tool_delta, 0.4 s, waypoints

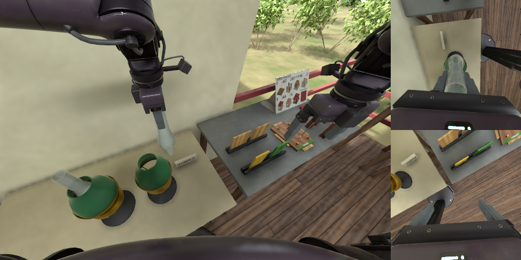R 319 280 232, 0 100 0, 100 0 3, 110. L -106 271 287, 0 100 0, 26 0 -97, 38. Base. Head -2 48. Camera 797, 0 74 67, 100 0 0

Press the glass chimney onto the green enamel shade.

R500499500500500500500 L407480500500500499490 B500500500
